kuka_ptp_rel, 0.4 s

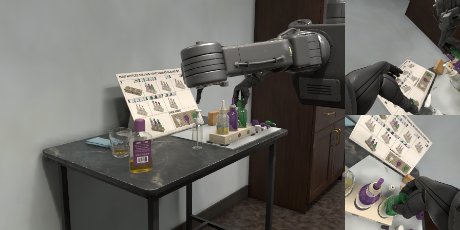R joints 108 40 -120 133 52 -78 114, 441 -126 138, -1 2 -100, 97 -23 -2, 23, tips 19 22 104, 18 58 105, 2 57 104, -9 36 47, -18 35 43. L joints 78 76 -93 134 5 -17 76, 476 135 220, 47 -43 -77, -57 51 -64, 80, tips 13 7 104, 18 -86 105, 3 -85 106, -11 -86 103, -24 -86 87. Torso joints 656. Base. Camera -310 1153 397, 65 -73 -20, -75 -66 -1

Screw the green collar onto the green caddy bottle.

R: PTP_REL {A1 10.82, A2 -21.93, A3 -11.04, A4 -12.68, A5 31.38, A6 -3.34, A7 39.00}
R: GRIP(10.9)
R: SET_thumb({thumb_x -4.3, thumb_y -23.3, thumb_z 14.2})
R: SET_index({index_x 2.3, index_y 13.6, index_z 5.9})
R: SET_middle({middle_x 0.9, middle_y 12.3, middle_z 5.7})
R: SET_little({little_x -0.4, little_y 1.7, little_z -1.1})
L: PTP_REL {A1 -0.19, A2 -0.15, A3 0.07, A4 0.05, A5 -0.24, A6 -0.21, A7 0.10}
L: GRIP(79.8)
SET_torso({t1 0.9})
